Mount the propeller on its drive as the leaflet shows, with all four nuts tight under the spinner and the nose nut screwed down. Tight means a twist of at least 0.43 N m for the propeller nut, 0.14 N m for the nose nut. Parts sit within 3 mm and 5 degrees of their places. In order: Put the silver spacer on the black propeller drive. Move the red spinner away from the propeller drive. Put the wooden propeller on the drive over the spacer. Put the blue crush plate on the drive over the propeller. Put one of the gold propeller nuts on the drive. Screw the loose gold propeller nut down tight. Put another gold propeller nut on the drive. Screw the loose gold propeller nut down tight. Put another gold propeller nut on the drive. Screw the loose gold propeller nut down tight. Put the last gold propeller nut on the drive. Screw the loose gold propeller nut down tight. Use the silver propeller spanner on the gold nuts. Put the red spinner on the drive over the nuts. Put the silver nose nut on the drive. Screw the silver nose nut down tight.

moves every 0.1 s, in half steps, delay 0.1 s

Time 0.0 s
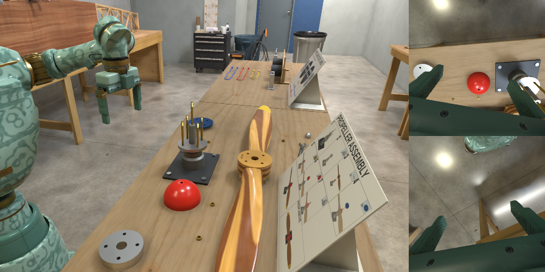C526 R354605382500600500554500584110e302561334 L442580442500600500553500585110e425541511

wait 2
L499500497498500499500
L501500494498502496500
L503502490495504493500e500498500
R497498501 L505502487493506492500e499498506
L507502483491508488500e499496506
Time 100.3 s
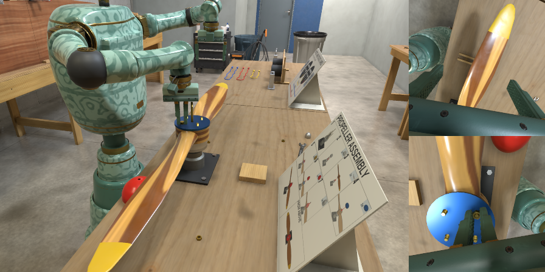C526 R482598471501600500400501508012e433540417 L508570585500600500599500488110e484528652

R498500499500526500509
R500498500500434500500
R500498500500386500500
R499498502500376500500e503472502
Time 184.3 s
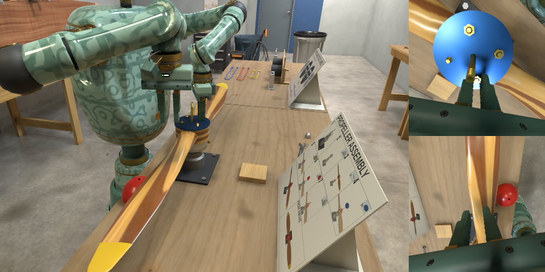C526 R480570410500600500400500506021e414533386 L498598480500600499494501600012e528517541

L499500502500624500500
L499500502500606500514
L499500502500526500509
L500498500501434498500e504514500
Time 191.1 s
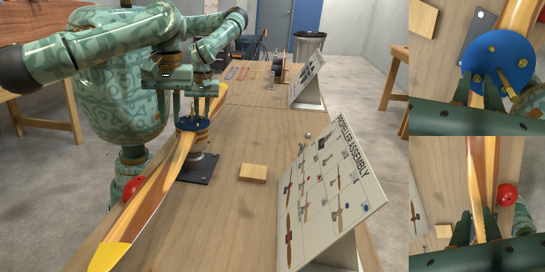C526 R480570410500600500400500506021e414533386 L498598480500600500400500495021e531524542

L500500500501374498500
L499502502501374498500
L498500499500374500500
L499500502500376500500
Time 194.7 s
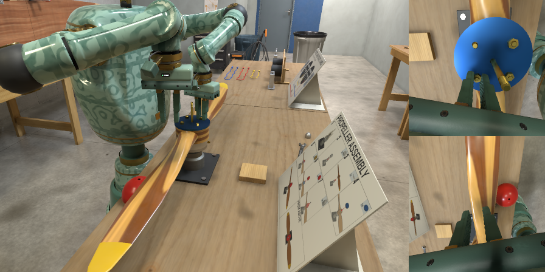C526 R480570410500600500400500506021e414533386 L498598480500600500419500559012e529521542

L499498502500616500500
L499498502500614500500
L499498502500614500500
L499498502500614500500
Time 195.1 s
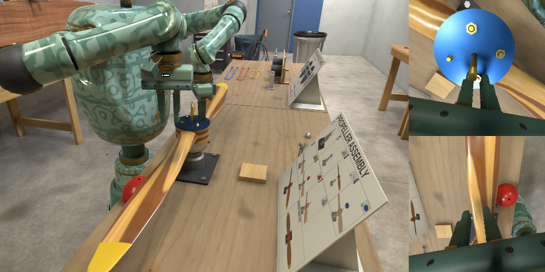C526 R480570410500600500400500506021e414533386 L499598480500600500499500600012e528517541

L499498502500608500500
L499498502500568500500
L499498502500528500500
hold
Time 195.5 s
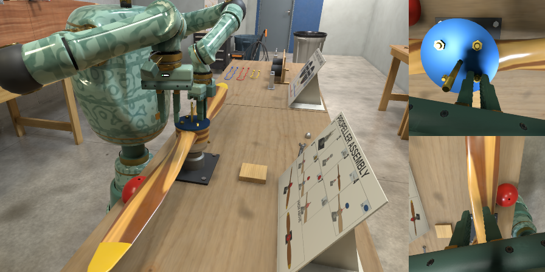C526 R480570410500600500400500506021e414533386 L498598480500600499547501588012e528515541

hold
L499498502501502498515
L499498502500502500509
hold
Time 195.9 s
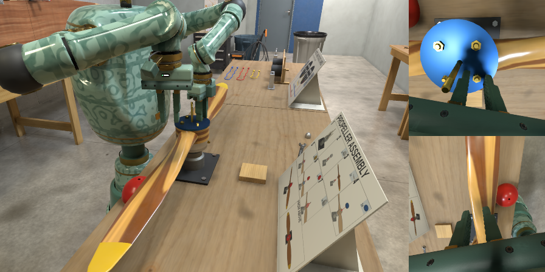C526 R480570410500600500400500506021e414533386 L498598480500600500548500588027e527515540

L500498500500500500500
hold
L498492499
L497482501
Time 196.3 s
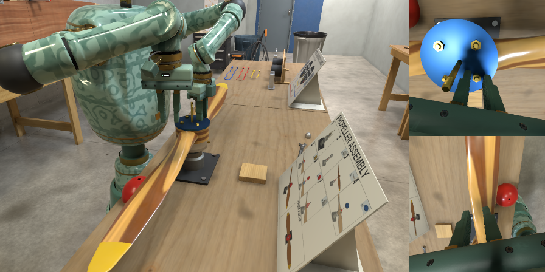C526 R480570410500600500400500506021e414533386 L498598480500600500548500587021e527515541

L499464502
L499446502
L500420500
L501404498
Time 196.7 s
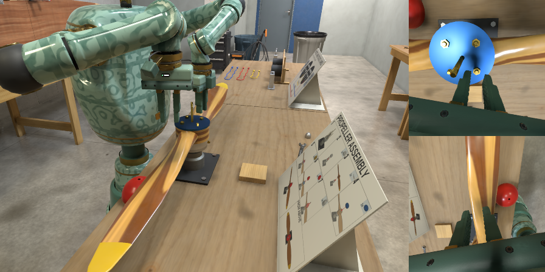C526 R480570410500600500400500506021e414533386 L498589480500600500549500587021e527511542

L501400498
L497410501
L499432502
L499454502
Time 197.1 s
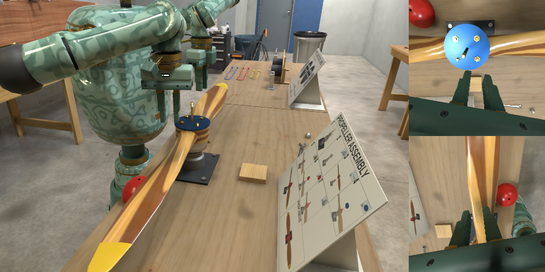C526 R480570410500600500400500506021e414533386 L498569480500600499549500587021e523499547

L500478500
L500492500
hold
hold
B499503495
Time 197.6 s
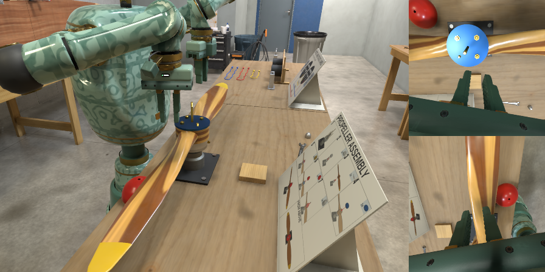C526 R480570410500600500400500506021e414533386 L498566480500600500549500587021e522497547

B497511481
B495521463
L499498506 B494528450
B494530448
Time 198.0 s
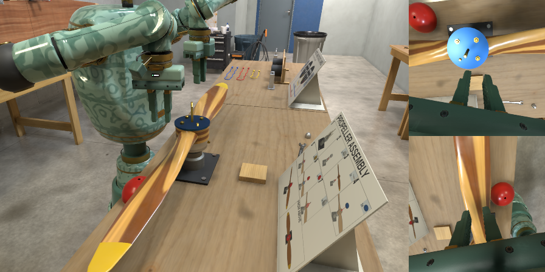C526 R473570412500600500401500513021e407533391 L496566480500600500555500584021e524497546

B495525457
B497515474
hold
hold
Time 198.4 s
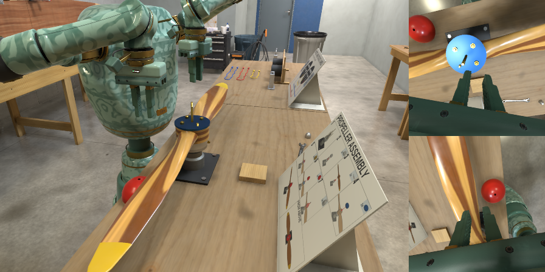C526 R463570417500600499403500523021e394533403 L494566483500600500563500578021e529497544

hold
hold
hold
hold
